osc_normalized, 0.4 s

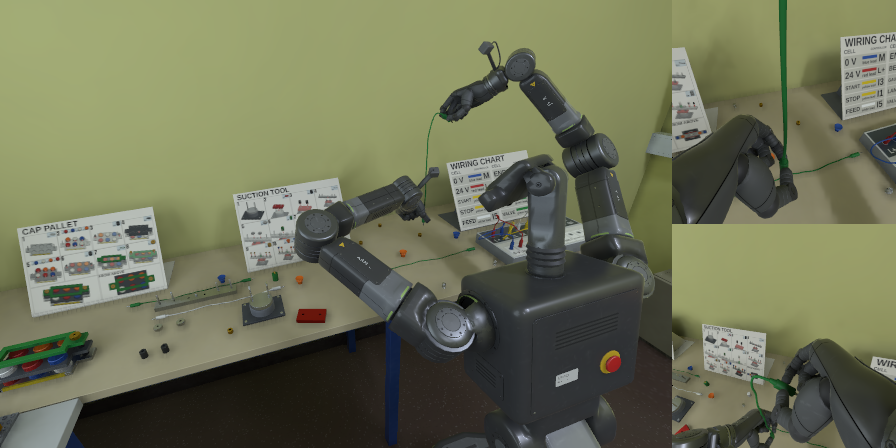R 537 -53 1301, 0 64 -77, 100 0 0, 2, tips 17 34 106, 19 56 107, 6 45 63, -10 42 56, -22 42 51. L 533 -3 994, -2 -58 -82, -100 0 3, 3, tips 17 -32 107, 19 -55 109, 6 -43 74, -10 -40 66, -22 -39 60. Base. Camera -323 524 1496, 86 -23 -46, -29 -96 -6

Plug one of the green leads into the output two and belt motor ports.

[0.000, 0.000, 0.000, 0.000, 0.000, 0.000, 1.00, 0.000, 0.000, 0.000, 0.000, 0.000, 0.000, 0.000, 0.000, 0.000, 0.000, 0.000, 0.000, 0.000, 0.000, 0.000, 0.000, 0.000, 0.000, 0.000, 0.000, 0.000, 1.00, 0.006, -0.032, -0.021, 0.007, 0.021, -0.021, 0.000, 0.005, -0.018, 0.000, 0.000, -0.020, 0.005, 0.000, -0.019, 0.000, 0.000, 0.000]
